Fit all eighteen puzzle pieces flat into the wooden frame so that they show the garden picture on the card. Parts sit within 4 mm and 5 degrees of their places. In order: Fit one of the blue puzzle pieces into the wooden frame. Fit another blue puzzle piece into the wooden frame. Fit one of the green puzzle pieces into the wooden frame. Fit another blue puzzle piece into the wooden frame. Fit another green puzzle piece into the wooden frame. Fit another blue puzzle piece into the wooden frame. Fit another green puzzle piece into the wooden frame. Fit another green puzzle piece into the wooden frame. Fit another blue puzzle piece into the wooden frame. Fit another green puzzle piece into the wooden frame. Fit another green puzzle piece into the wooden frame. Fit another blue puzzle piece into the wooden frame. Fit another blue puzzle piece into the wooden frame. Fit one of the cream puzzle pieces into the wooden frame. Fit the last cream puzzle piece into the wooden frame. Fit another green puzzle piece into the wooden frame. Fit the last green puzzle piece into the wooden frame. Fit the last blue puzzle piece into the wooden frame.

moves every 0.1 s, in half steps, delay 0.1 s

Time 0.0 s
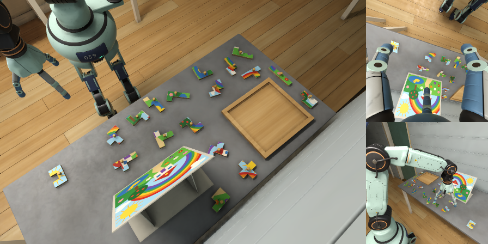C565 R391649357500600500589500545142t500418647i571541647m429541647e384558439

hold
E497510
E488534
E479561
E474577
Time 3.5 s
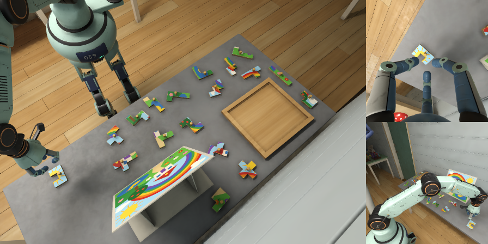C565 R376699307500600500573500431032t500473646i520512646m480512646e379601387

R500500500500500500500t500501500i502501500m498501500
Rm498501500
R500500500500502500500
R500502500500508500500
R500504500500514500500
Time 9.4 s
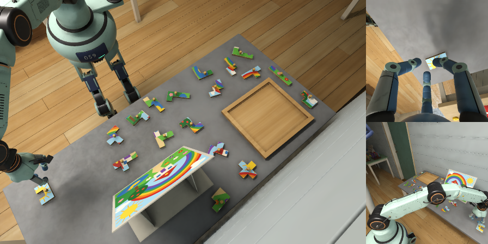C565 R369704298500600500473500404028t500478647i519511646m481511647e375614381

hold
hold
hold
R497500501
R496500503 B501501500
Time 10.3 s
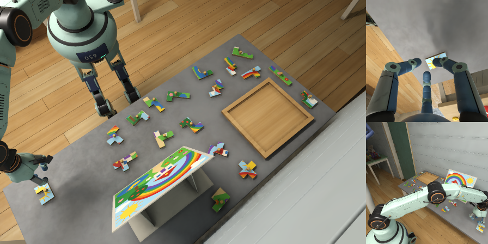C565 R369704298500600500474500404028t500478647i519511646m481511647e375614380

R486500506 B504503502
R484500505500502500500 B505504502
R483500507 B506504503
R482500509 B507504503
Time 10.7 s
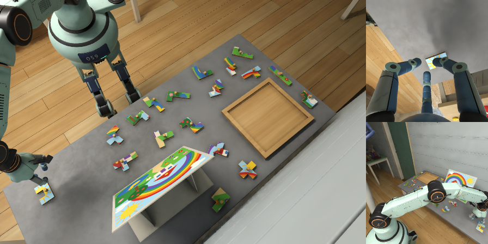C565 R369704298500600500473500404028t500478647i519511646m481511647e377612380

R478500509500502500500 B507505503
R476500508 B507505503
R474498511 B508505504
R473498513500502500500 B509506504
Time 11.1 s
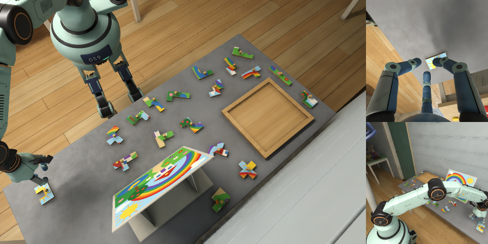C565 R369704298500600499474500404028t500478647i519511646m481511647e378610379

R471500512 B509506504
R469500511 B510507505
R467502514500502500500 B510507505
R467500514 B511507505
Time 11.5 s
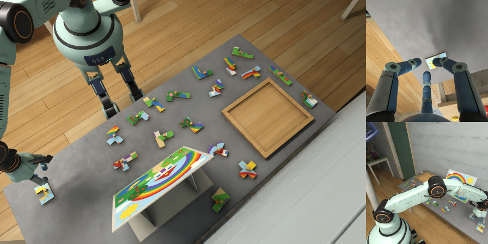C565 R370704298500600499474500404028t500478647i519511646m481511647e381607377

R465500515500502500500 B511508505
R463500514 B512508506
R463500516500502500500 B512508506
R459500516500504500500 B513508506
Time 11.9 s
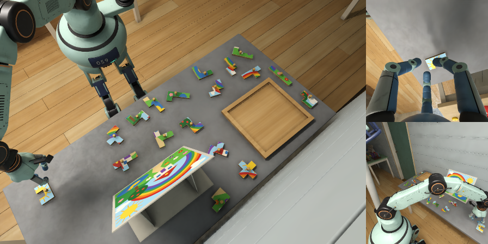C565 R369704298501600499474499403028t500478647i519511646m481511647e384605376

R461500517 B513509506
R461498517 B513509506
R460500516502502501500 B513509506
R457500519502504501500 B513509506
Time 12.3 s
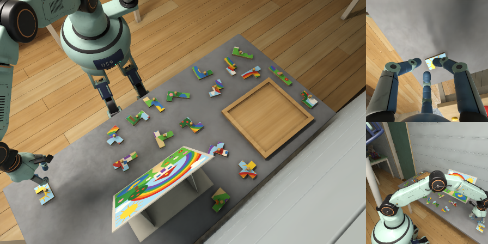C565 R370704298500600500474500403028t500478647i519511646m481511647e387603374

R458500517 B514509506
R456500518500502500500 B514510507
R456502518500504500500 B514510507
R455500519 B514510507
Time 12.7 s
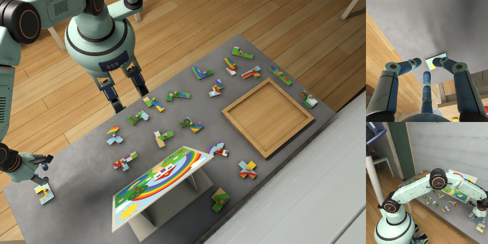C565 R370704298501600500474500404028t500478647i519511646m481511647e391601372

R456500517499502502500 B514509506
R453500518 B514510506
R455498519500502500500 B514510507
R457498520500504500500 B514510507
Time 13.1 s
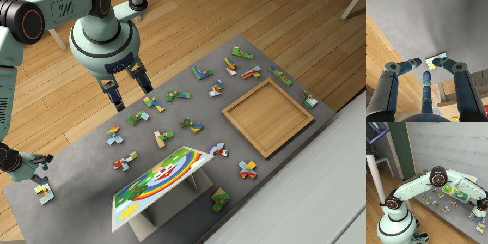C565 R370704298500600499474499403028t500478647i519511646m481511647e395600371

R456500517 B515509507
R456500516500502500500 B514509507
R456502516500502500500 B514510507
R456500519500504500500 B514510506
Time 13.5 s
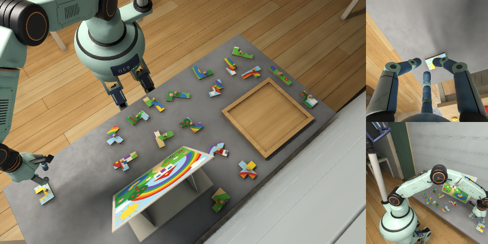C565 R370704298500600499474499403028t500478647i519511646m481511647e399599369

R458500520 B514509506
R460500516502502501500 B513509506
R457500516502502501500 B513509506
R461500517500502500500 B513509506
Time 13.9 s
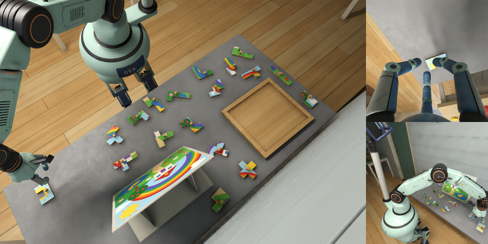C565 R370704298500600500474500403028t500478647i519511646m481511647e402599367

R461500517500502500500 B512508506
R461500517500502500500 B512508506
R462500515500502500500 B512508506
R465500514500502500500 B512508505
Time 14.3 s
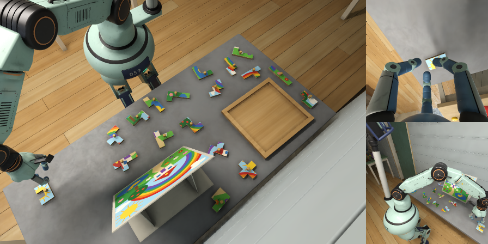C565 R370704298500600499474499403028t500478647i519511646m481511647e405599366

R468500514500502500500 B511508505
R465500514 B510507505
R468500513500502500500 B510507505
R469500512 B510506504
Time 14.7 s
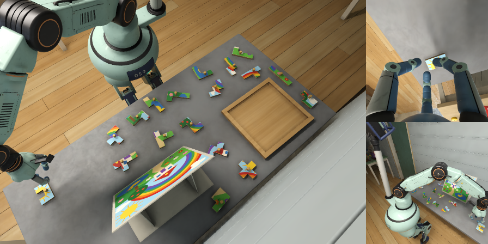C565 R370704298501600499474499403028t500478647i519511646m481511647e408599365

R473500509502502501500 B509506504
R474500511 B508506504
R474500510500502500500 B508506504
R477500510 B507505503
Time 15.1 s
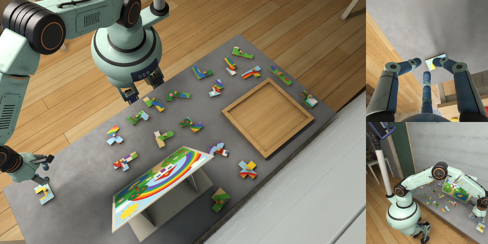C565 R370704298500600500474500403028t500478647i519511646m481511647e410600363

R481500508499502502500 B507504503
R481500508 B506504503
R482500506 B505504503
R485500506 B505503502
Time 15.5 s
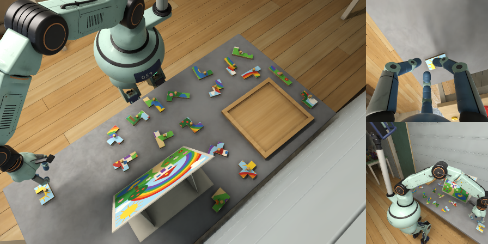C565 R371704298500600499474499403028t500478647i519511646m481511647e411600363

R488500506 B504503502
R490500503 B504502502
R492500504500502500500 B503502501
R492500504 B502501501
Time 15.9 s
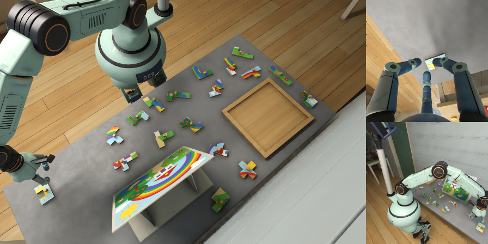C565 R371704298500600499474499403028t500478647i519511646m481511647e412600363

hold
R497500500 B501501500
hold
hold
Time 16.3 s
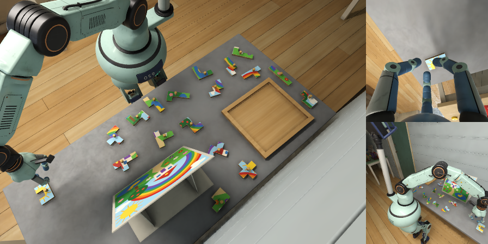C565 R371704298500600499474499403028t500478647i519511646m481511647e413600363

hold
hold
R493508489
R486516479
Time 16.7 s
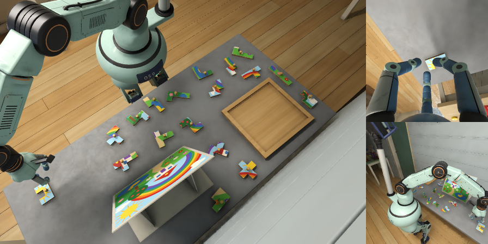C565 R370704297500600499474499403028t500478647i519511646m481511647e412601362

R479526468
R474534462
R476544463500500500500
R478548470
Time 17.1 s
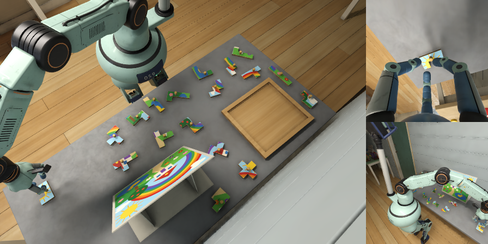C565 R365712290500600500474500403028t500478647i519511646m481511647e408615357

R487544482
R498532493
R501518498
hold
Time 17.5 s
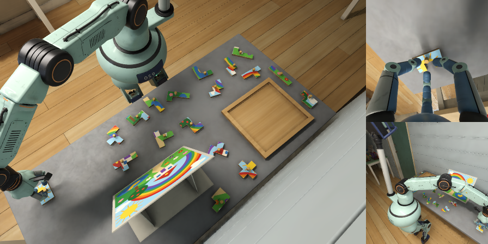C565 R364719287500600500474500403028t500478647i519511646m481511647e406623356

R500500500500500500500
hold
hold
R500506500
R502510501
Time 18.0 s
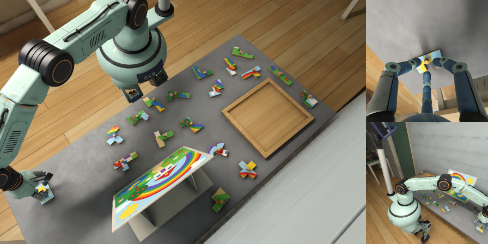C565 R364720287500600500474500403028t500478647i519511646m481511647e406623355

R500512503
R500510503
R500512500
R500512500
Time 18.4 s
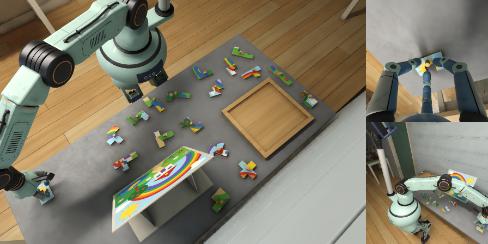C565 R364722288500600500474500403028t500478647i519511646m481511647e406624355

R500512500
R500512500
R500508500
R500504500
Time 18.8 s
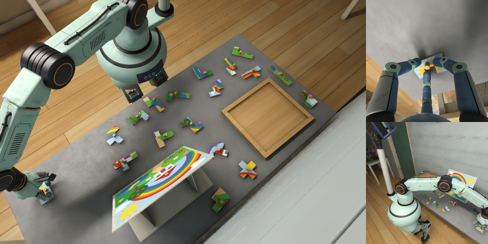C565 R364724288500600500474500403028t500478647i519511646m481511647e406626355

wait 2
Rt500501500i499500500m501500500
Rt500505500i496498500m504498500
hold
Rt500505500i496498500m504497500
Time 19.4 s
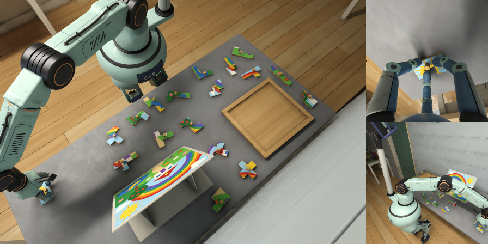C565 R364725288500600500474500403024t500481647i518510647m483510647e406626355

Rt500505500i496498500m504497500
Rt500505500i496498500m504497500
Rt500505500i496497500m505498500
Rt500505500i496497500m505498500
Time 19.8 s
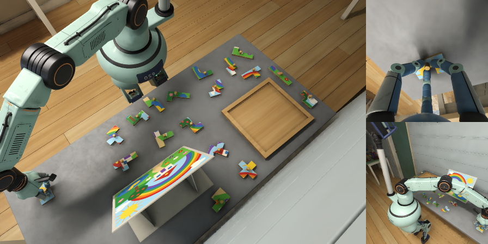C565 R364725288500600500474500403013t500487647i513508647m487507647e406626355

Rt500505500i496497500m505497500
Rt500502499i498499499m502499499
Rt500504497i494496496m506496496
Rt500506496i492496495m508496495
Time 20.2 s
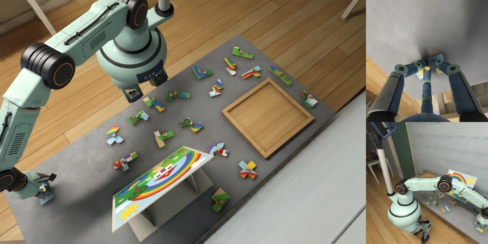C565 R364724288500600500474500403008t500489647i512507647m490506647e406626355

Rm507496496
Ri493496496
R500498500
R502494501
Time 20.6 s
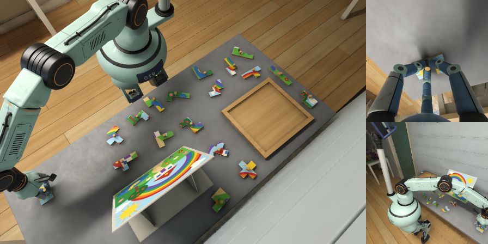C565 R364724288500600500474500403007t500489646i511506646m490506647e406626355

R502486501
R500480500
R500472500500496500500
R500462500500490500500
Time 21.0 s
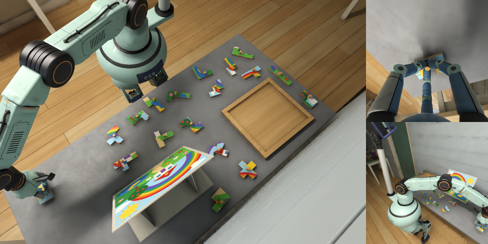C565 R364720288500600500475500403007t500489646i511506646m490506647e406623356

R506454505500484500500
R517452508500480500500
R533456516500474500500
R553468527503466500500
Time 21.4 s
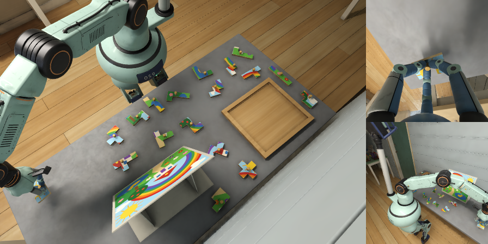C565 R368710290500600499490499400007t500489646i511506646m490506647e409612358

R569478535503462500500
R578488540500462500500
R585494545500462500500
R592496548501462498500
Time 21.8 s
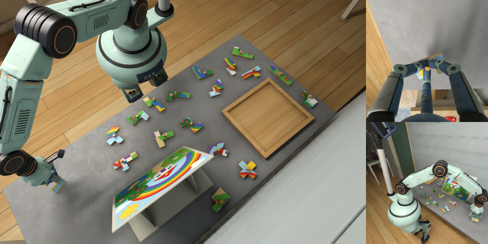C565 R384707298500600499519499402007t500489646i511506646m490506647e420596362

R595496551501464498500
R594496555501464498500
R596496556503462500500
R598496553503460500500
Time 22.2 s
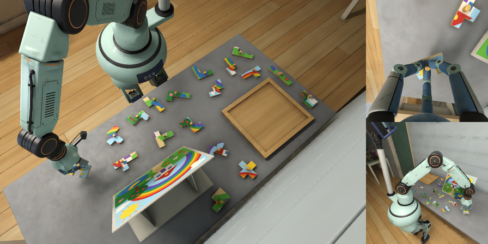C565 R405707310500600499546500411007t500489646i511506646m490506647e432584368

R597496552501462498500
R594494552501464498500
R594494555500462500500
R593496557500462500500
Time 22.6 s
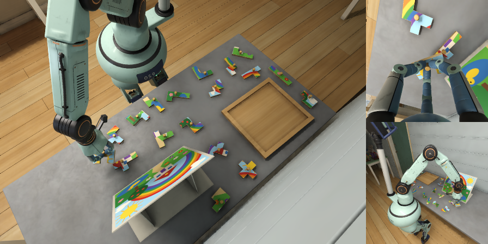C565 R426706322500600499570500428007t500489646i511506646m490506647e444576375

R596500559501462498500
R596502562501462498500
R594502562501462498500
R592504561501462498500
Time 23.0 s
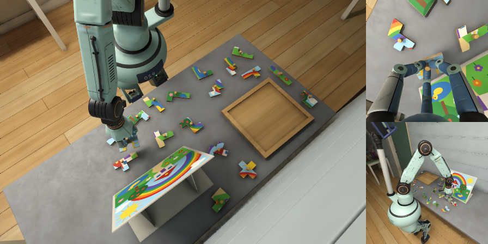C565 R447706336500600499587500451007t500489646i511506646m490506647e454570383

R592504561501462498500
R592502561501462498500
R590498560501462498500
R590496560501462498500
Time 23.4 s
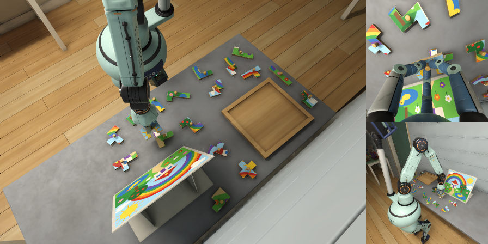C565 R467706349500600499598500479007t500489646i511506646m490506647e463567390

R595500558501462498500
R598502550501464498500
R604502537501464498500
R610498526501462498500
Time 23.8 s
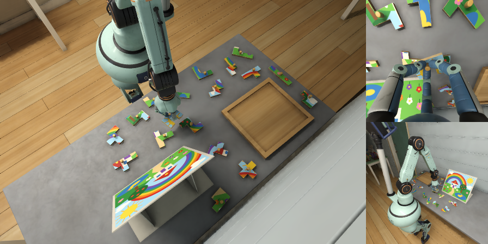C565 R489706360500600499600500507007t500489646i511506646m490506647e472566396

R612498513501460498500
R612500500501462498500
R610502494501464498500
R610502494501462498500
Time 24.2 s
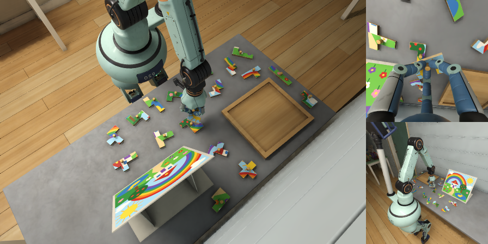C565 R513706362499600500593501536007t500489646i511506646m490506647e482570396

R609498492500462497500t500504498i494496497m508497496
R613496490500462497500
R607498485501462498500
R596502480501462498500
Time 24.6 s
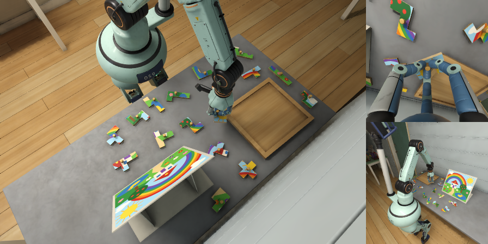C565 R537706360499600500579500561007t500489646i511506646m490506647e493577395

R587502475500462497500
R575502470498462499500
R565502470498462499500
R557502471500464497500
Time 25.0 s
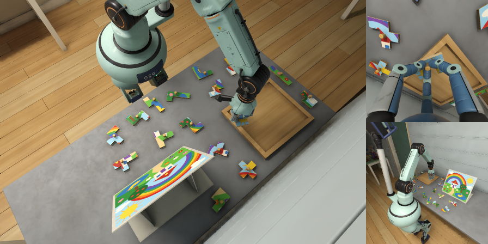C565 R554706354499600500558500582007t500489646i511506646m490506647e502586392

R550502473500464497500
R542502477500466500500
R535502482500472500500
R527502486498476499500
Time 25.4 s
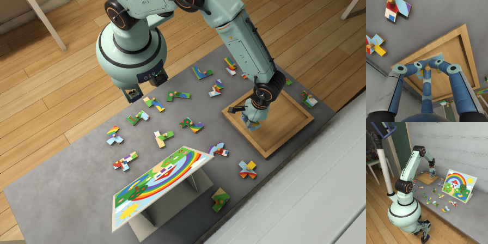C565 R564707349500600501536500593007t500489646i511506646m490506647e507593389

R519500489498482499500
R511500493500490500500
R505500497500496500500
hold
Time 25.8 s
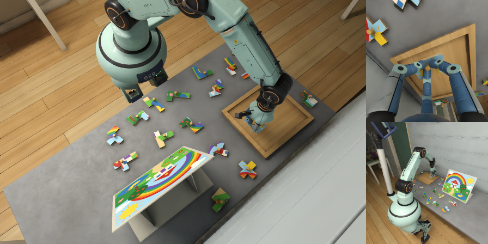C565 R566707347500600500527500596007t500489646i511506646m490506647e508595388

hold
R500502500
R505504494
R513506484
R523510472
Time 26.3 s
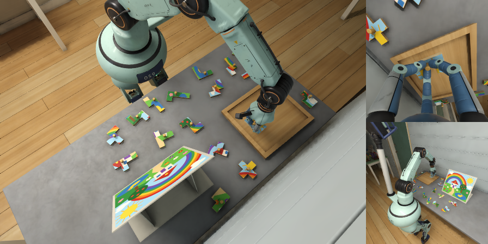C565 R567707346500600500527500596007t500489646i511506646m490506647e509597388

R530516463
R534520458i493497496m507496496
R534524458500502497500
R525534469
